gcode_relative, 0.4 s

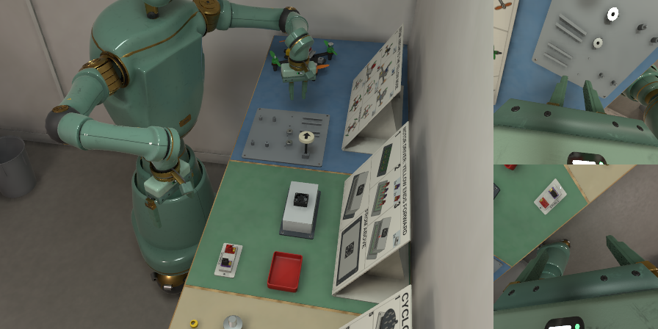R 539 -435 1067, 0 0 -100, 0 -100 0, 110. L 460 258 965, -1 0 -100, -73 -68 0, 31. Base. Camera 1234 -983 2006, -46 56 -68, 80 60 -4

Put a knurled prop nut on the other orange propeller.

T2 G91 G1 X17.7 Y-67.8 Z-28.6 A0.2 B-0.3 C3.4 S30.6
